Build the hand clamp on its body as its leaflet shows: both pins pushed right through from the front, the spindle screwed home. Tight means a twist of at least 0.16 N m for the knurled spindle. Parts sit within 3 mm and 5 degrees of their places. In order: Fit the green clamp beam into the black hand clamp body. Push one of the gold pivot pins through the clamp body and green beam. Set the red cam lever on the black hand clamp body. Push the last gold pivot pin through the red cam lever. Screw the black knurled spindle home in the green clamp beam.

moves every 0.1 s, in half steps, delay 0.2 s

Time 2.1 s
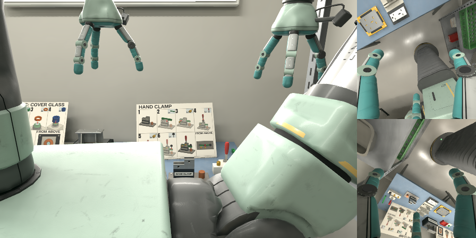C516 R563514386500600500400500490142t500418647i571541647m429541647e570472317 L457509398500600500600500510142t500582647i571459647m429459647e411475349

R498440496e500444507 L498444496e504446505
R498442496e500444507 L498444496e502446504
R497448498e503446507 L498448496e498448506
R498458496e507454507 L498458496e495454508
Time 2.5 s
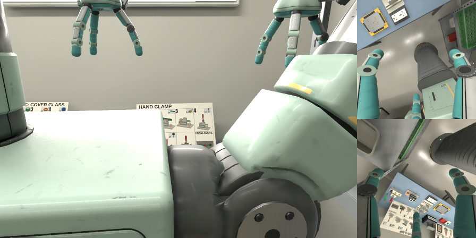C516 R563505386500600500400500490142t500418647i571541647m429541647e570462317 L457499397500600500600500510142t500582647i571459647m429459647e411466349

R498470496e506468506 L498470496e496468509
hold
hold
hold
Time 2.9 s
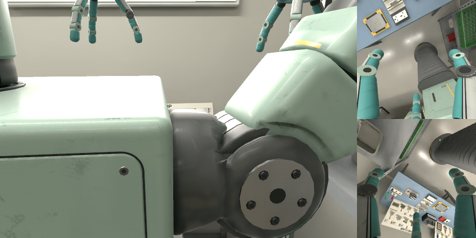C516 R563498386500600500400500490142t500418647i571541647m429541647e571454317 L457493397500600500599500510142t500582647i571459647m429459647e410457349

hold
R497494498
L496496495
hold
B502499505
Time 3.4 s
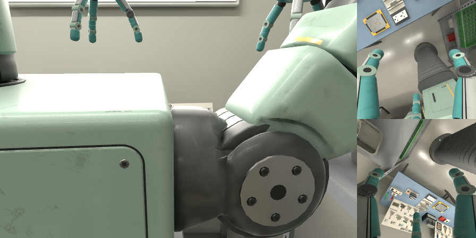C516 R563498386500600500400500490142t500418647i571541647m429541647e572453317 L457493398500600500600500510142t500582647i571459647m429459647e410457350

B507495516
B514490533
B521485549
B527482563
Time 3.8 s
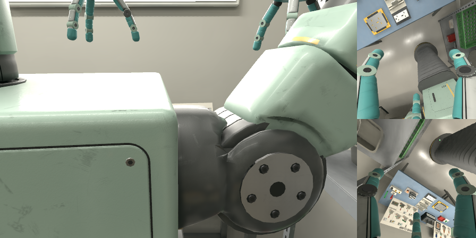C516 R561497389500600501401500488142t500418647i571541647m429541647e571453320 L454492398500600500599500513142t500582647i571459647m429459647e409457350

B532480571
B534479576
B533479576
B531481572
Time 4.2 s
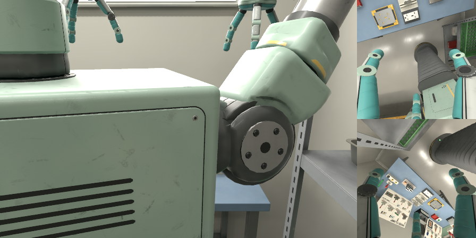C516 R548498418500600500404500471142t500418647i571541647m429541647e570454348 L441493408500600500596500530142t500582647i571459647m429459647e406457351

B527483562
B521486549
B514490533
B507495517
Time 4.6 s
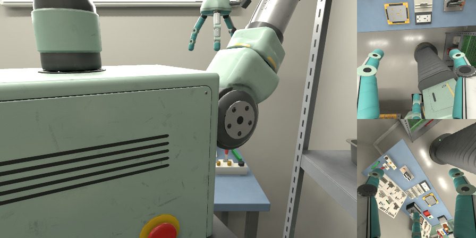C516 R524498445500600500412500452142t500418647i571541647m429541647e560453384 L422493414500600500588500548142t500582647i571459647m429459647e398457350

B503495508
B503488512
B506476522
B510465533
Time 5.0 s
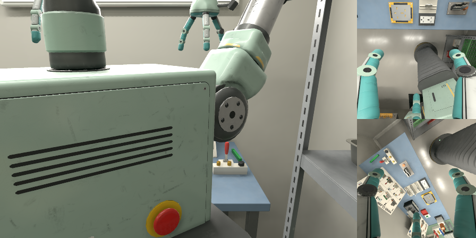C516 R521498449500600500414500449142t500418647i571541647m429541647e558453389 L420492414500600500586500551142t500582647i571459647m429459647e397456350

B513457541
B516450549
B518444554
B519441557
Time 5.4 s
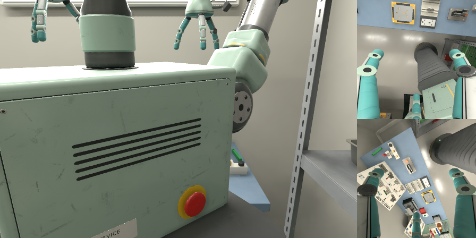C516 R517498463500600500419500441142t500418647i571541647m429541647e560454406 L420493419500600500581500559142t500582647i571459647m429459647e404457354

B519440558
B519442558
B518444556
B516449551
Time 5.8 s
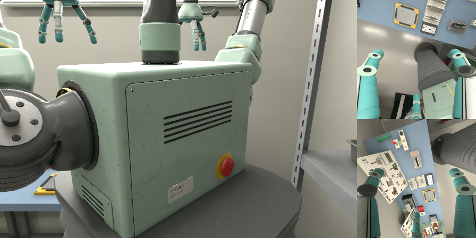C516 R509498490500600500431500428142t500418647i571541647m429541647e560453443 L421492429500600500569500573142t500582647i571459647m429459647e416457362

B514455544
B512464535
B508473526
B504484515
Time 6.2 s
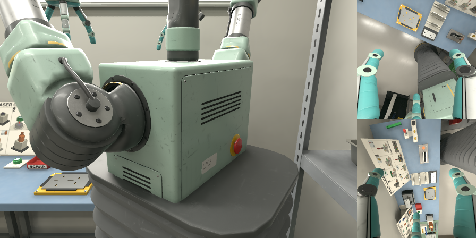C516 R500498507500600500440500420142t500418647i571541647m429541647e556453463 L419493436500600500560500580142t500582647i571459647m429459647e422457367

hold
hold
hold
hold
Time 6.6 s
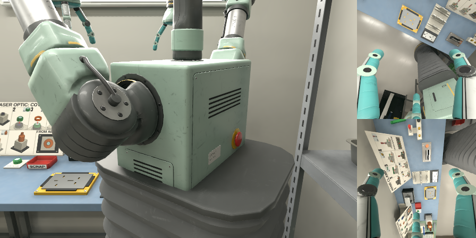C516 R496498511500600500443500418142t500418647i571541647m429541647e555453472 L419492437500600500557500582142t500582647i571459647m429459647e424456369

hold
hold
hold
hold
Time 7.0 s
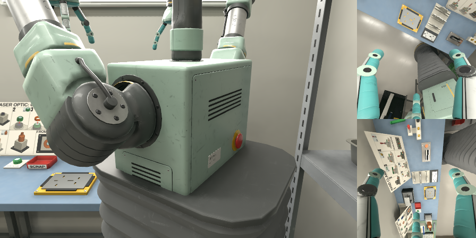C516 R496498511500600500443500418142t500418647i571541647m429541647e554453472 L419493437500600500557500582142t500582647i571459647m429459647e425457371

hold
hold
hold
hold
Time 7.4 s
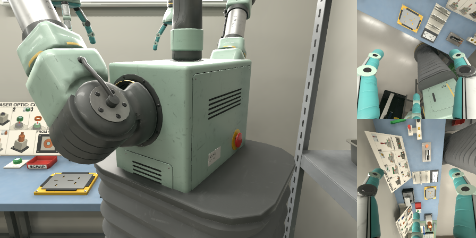C516 R496498511500600500443500418142t500418647i571541647m429541647e555453472 L419492437500600500557500582142t500582647i571459647m429459647e425457371

hold
R523524508502496501500t500507500i494497500m506497500e524526525
R547550516504492501500t500512500i490494500m510494500e554548538
R578586530507486500500t500511500i490494500m510494500e589574546
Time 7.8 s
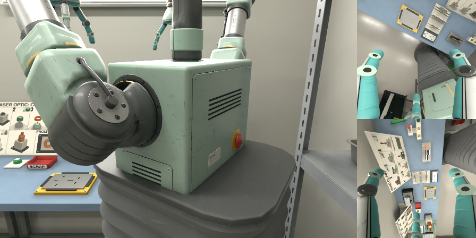C516 R496498511500600500443500418142t500419647i570541647m430541647e554453473 L419493437500600500557500582142t500582647i571459647m429459647e425457371

R598608540510482499500t500509499i491495499m509495499 L504496493
R611624546512478500500t500506500i491495500m509495500e607592530
R614630548513474499500t500505500i490495500m510495500e607596520
R612630547514472500500t500505500i490494500m510494500
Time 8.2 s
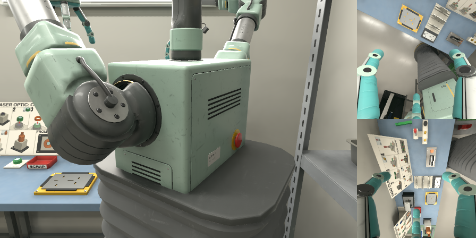C516 R511515518499600505450504413114t500434647i556532647m444532647e572467479 L419492437500600500557500582142t500582647i571459647m429459647e425457371

R611630546516470498500t500507500i490494500m510494500
R609630545517470497500t500508500i490494500m510494500
R611632546518470495500t500508500i490494500m510494500
R614632548516470494500t500508500i490494500m510494500
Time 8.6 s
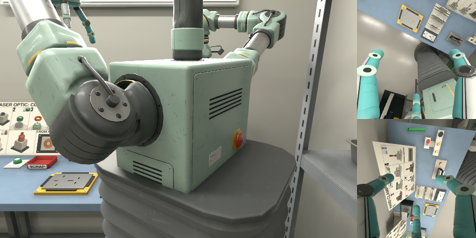C516 R529537526497599513465511407090t500442647i544525647m456525647e589484479 L419492437500600500557500582142t500582647i571459647m429459647e425457371

R615632547517470492500t500509500i490494500m510494500
R615632547517470492500t500508500i489494500m511494500
R614632546517470492500t500511500i490495500m510495500
R609636545516472494500t500512500i495497500m505497500
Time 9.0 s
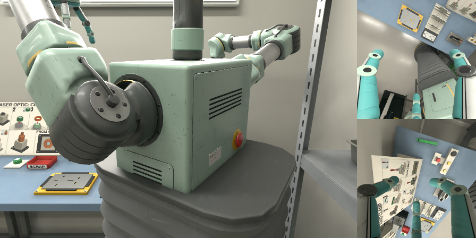C516 R545556534498598520480519404068t500451647i533519647m467519647e598492476 L419492437500600500557500582142t500582647i571459647m429459647e425457370

R606640543516474494500t500512500i497498500m503498500
R596646539516476494500t500503499i498498499m502498499
R588652536514478493500t500508497i487492495m513492495
R572660528512482493500t500504500i499500500m501500500e497570529
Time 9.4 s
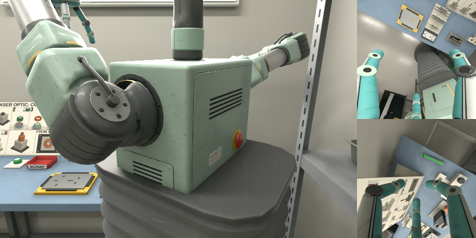C516 R563579542497596528496528404047t500465647i526515647m474515647e604499471 L419492437500600500557500582142t500582647i571459647m429459647e424457371

R557664523508488496500t500503501i503502501m497502501
R539646514i505503502m495503502
R528618509504498498500t500502501i503502501m497502501
R517578504t500502500
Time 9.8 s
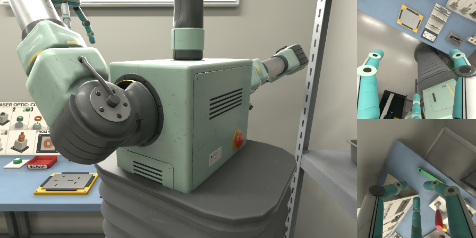C516 R574606547497594533507533406041t500469646i523514646m477514646e605509475 L419492437500600500557500582142t500582647i571459647m429459647e424457371

R512544500
R506518499
R502506497
hold
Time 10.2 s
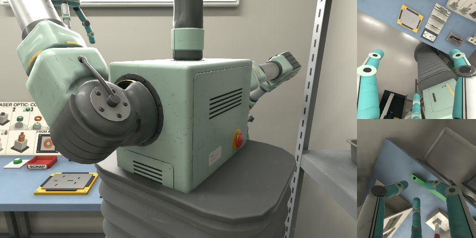C516 R577619549497594534508534406042t500471647i525515647m475515647e602516480 L419492437500600500557500582142t500582647i571459647m429459647e424457370

hold
hold
hold
hold
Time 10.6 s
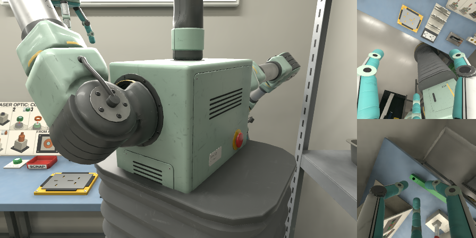C516 R577620548497594534508534406042t500471647i525515647m475515647e601517481 L419492437500600500557500582142t500582647i571459647m429459647e424457370

R501494496
R502492494
hold
hold
hold
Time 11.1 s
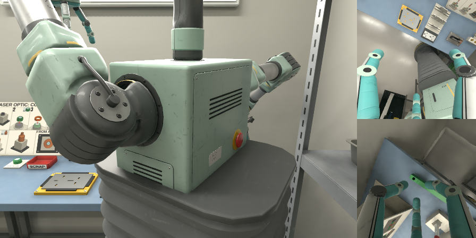C516 R577620548497594534507534406042t500471647i525515647m475515647e601517481 L419492437500600500557500582142t500582647i571459647m429459647e424457371

R498520503500498500500
R497542508
R496558514500496500500
R497556515
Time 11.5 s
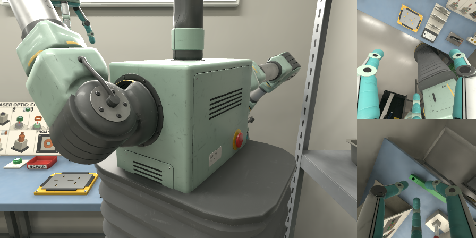C516 R577621549497594534508534406042t500471647i525515647m475515647e601517481 L419492437500600500557500582142t500582647i571459647m429459647e424457371

R498544513
R499532509
R501518503
R500508500
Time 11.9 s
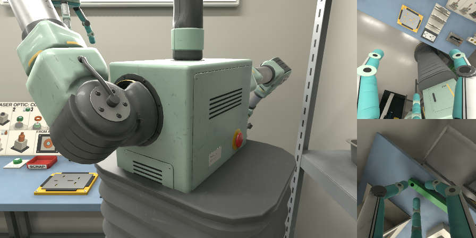C516 R577631552497594534509534406042t500471647i525515647m475515647e595522487 L419493438500600500557500582142t500582647i571459647m429459647e424457371

hold
R499498497
hold
hold
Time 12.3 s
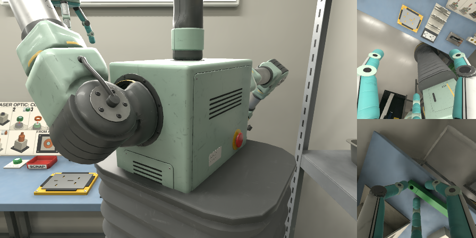C516 R577632552497594534509534406042t500471647i525515647m475515647e594523488 L419492437500600500557500582142t500582647i571459647m429459647e424457370

Ri491495502m509495502
Ri489494500m511494500
Rt500501501i488493499m512493499
Ri485491496m515491496
Ri487492495m513492495
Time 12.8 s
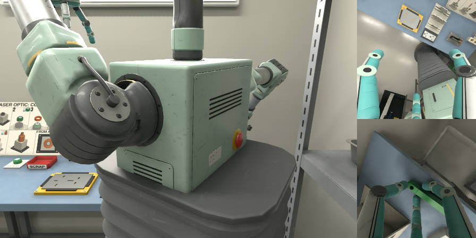C516 R577633552497594534509534406030t500472646i517510648m483510648e594523488 L419492437500600500557500582142t500582647i571459647m429459647e425457370

Ri485491493m515491493
Rt500501498i484492492m517492492
Rt500502497i484494492m516494492
Rt500503496
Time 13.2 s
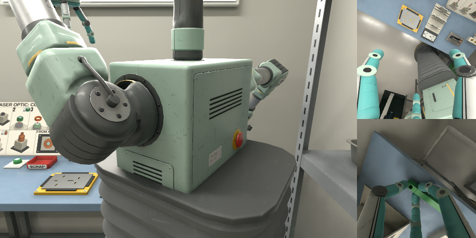C516 R577633552497594534509534406022t500471648i513505647m488504647e594523488 L419492437500600500557500582142t500582647i571459647m429459647e424457370

Rt500503498i484497493m516497493
Rt500504499
hold
hold
hold
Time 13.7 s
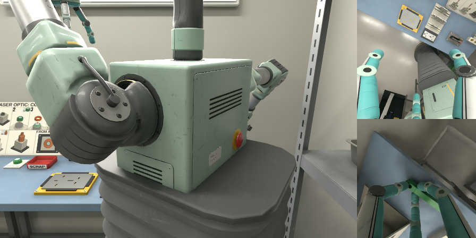C516 R577633552497594534509534406019t500473644i513503648m488503647e594523488 L419492437500600500557500582142t500582647i571459647m429459647e424457370

R499478490
R502458482
R502426475e542472458
R503400471e550460446
R502374475
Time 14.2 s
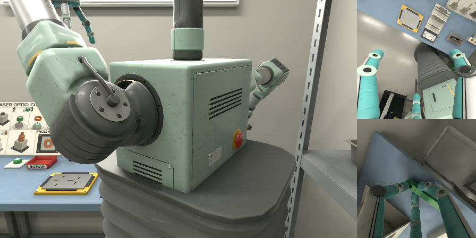C516 R577631552497594534509534407019t500474644i513504648m488503648e595522487 L419492438500600500557500582142t500582647i571459647m429459647e424457370

R500356481
R495346489
R481348490
R449368483
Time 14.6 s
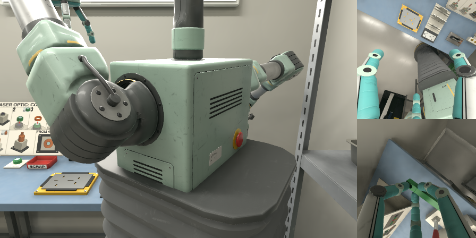C516 R577613548497594535509535407019t500474644i513504648m488504648e604514477 L419492437500600500557500582142t500582647i571459647m429459647e424456370

R412396471
R379434459
R360462454e470504538
R353480451e463522552
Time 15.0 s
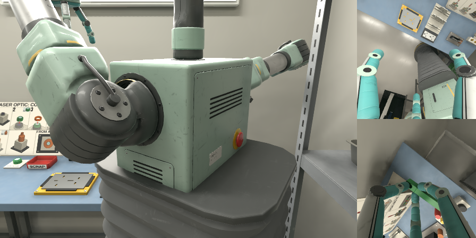C516 R571591546497594534509534407019t500474644i513504648m488504648e606504471 L419492437500600500557500582142t500582647i571459647m429459647e424457371

R353486451
R353486451
R351486450
R352486448
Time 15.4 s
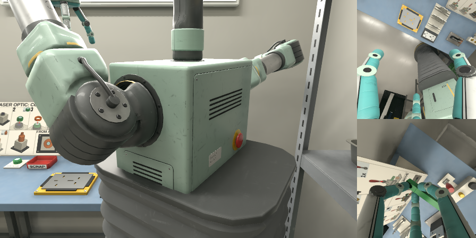C516 R547587539497594534509534407019t500474644i513504648m488504648e601505478 L419493437500600500557500582142t500582647i571459647m429459647e425457371

R350486447
R351486450
R351486450
R351486450
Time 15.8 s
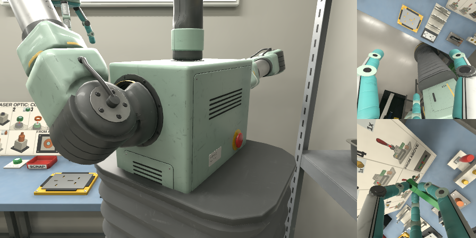C516 R523585532497594534509534407019t500474644i513504648m488504648e591514491 L419492437500600500557500582142t500582647i571459647m429459647e425457371

R354486450e354604567
R372486454e359576551
R395488463e380542536
R432490472e419522521
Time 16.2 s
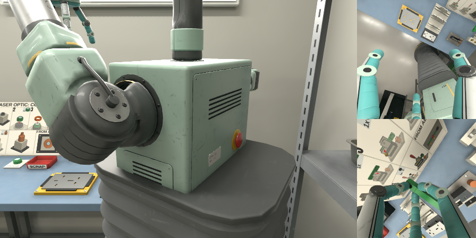C516 R498584525496594534509534406019t500474644i513504648m488504648e571533504 L419492438500600500557500582142t500582647i571459647m429459647e425457371

R460492481e454506513
R483494489
hold
hold
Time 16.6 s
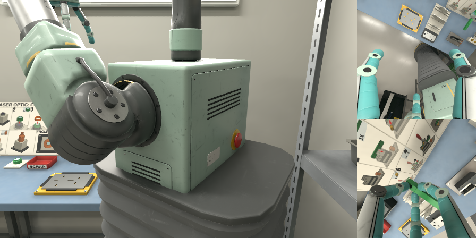C516 R484583520497594534509534406019t500474644i513504648m488504648e555538509 L418492437500600500557500582142t500582647i571459647m429459647e425457370

hold
hold
hold
B502503495
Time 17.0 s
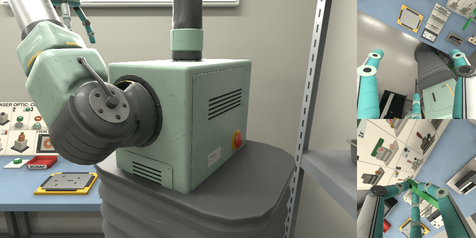C516 R483583520497594534509534406019t500474644i513504648m488504648e554538509 L419492437500600500557500582142t500582647i571459647m429459647e425457371

B505508486
B510515474
B514522464
B519528454
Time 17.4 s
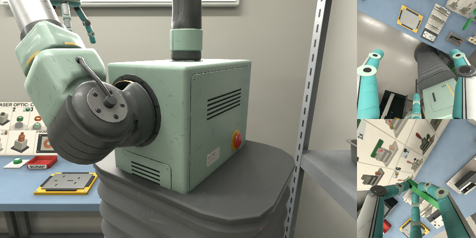C516 R485583520497594534508534406019t500474644i513504648m488504648e554538508 L419492438500600500558500581142t500582647i571459647m429459647e424457371

B523533445
B527538437
B530542429
B532545423
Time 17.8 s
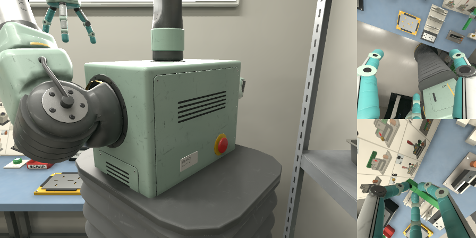C516 R490582517501594534497534406019t500474644i513504648m488504648e558538498 L416492444500600500567500574142t500582647i571459647m429459647e412457377

B535547418
B536550415
B538551412
B538552411
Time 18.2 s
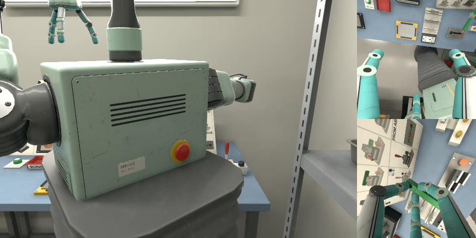C516 R501583512508594533477534409019t500474644i513504648m488504648e563538478 L412492456500600500581500558142t500582647i571459647m429459647e396457391

B538551412
B536550414
B535548418
B533545423
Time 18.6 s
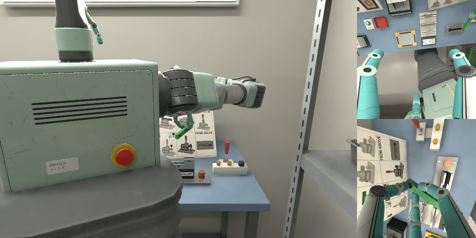C516 R510582503516594530456534417019t500474644i513504648m488504648e564538455 L411492470500600500593500537142t500582647i571459647m429459647e380457411

B530541429
B527537436
B523533444
B519528454
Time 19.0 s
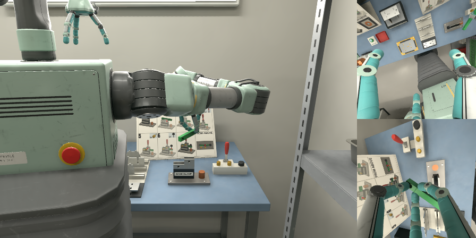C516 R518582492523594526438534430019t500474644i513504648m488504648e558538431 L414492483500600500599500514142t500582647i571459647m429459647e369457436

B514522464
B510516474
B506509485
hold
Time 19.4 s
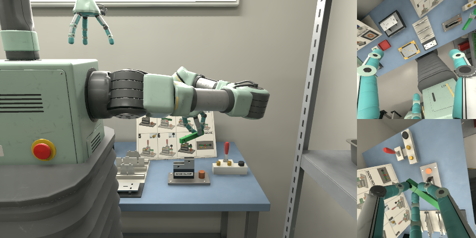C516 R521583487526594523430534437019t500474644i513504648m488504648e554538422 L416492490500600500600500503142t500582647i571459647m429459647e367457445

hold
hold
hold
hold
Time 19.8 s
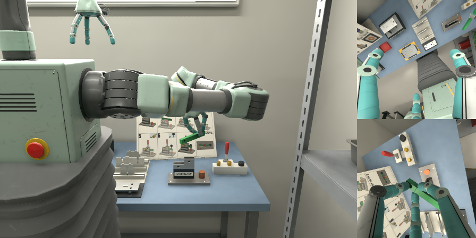C516 R522583485526594522428534439019t500474644i513504648m488504648e553538420 L417492491500600500600500500142t500582647i571459647m429459647e366457447

hold
hold
hold
hold
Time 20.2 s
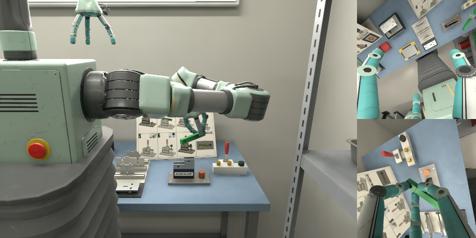C516 R522583485526594522428534439019t500474644i513504648m488504648e553538421 L417492491500600500600500500142t500582647i571459647m429459647e366457448

R509502479493512503500 L499498494
R519510464487524506500e507486490
R527518448478540507500e505490489
R531526446473550509500e504490493
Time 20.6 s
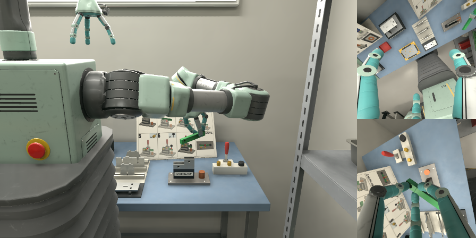C516 R522583484526594520427533441019t500474644i513504648m488504648e554537420 L418492491500600500600500500142t500582647i571459647m429459647e366457448

R520534465467558507500e489504524
R508544496465560503500e474508557
R489546531465560499500e455508595
R478546552466558494500e440502614
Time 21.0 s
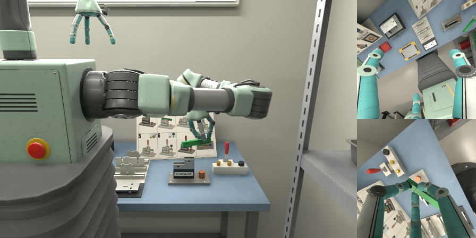C516 R527587476525597502413523456019t500474644i513504648m488504648e554536419 L417492491500600500600500500142t500582647i571459647m429459647e366457448

R473550559471550493500e436504609
R476554551478540493500e440506592
R482550531487524494500e457510558
R491540511e475510531
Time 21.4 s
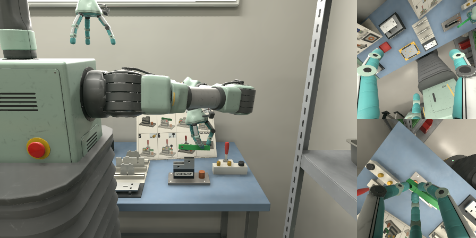C516 R525596482522594475403518483019t500474644i513504648m488503648e546537435 L417493491500600500600500500142t500582647i571459647m429459647e366456448

R497524501e488504514
R498512496e493496510
R498504499
hold
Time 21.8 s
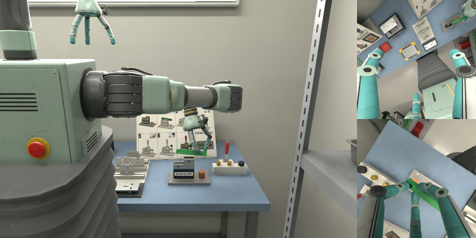C516 R523604486521592467402520492018t500475644i512504648m488503648e541538442 L417492491500600500600500500142t500582647i571459647m429459647e366456447

hold
hold
hold
hold
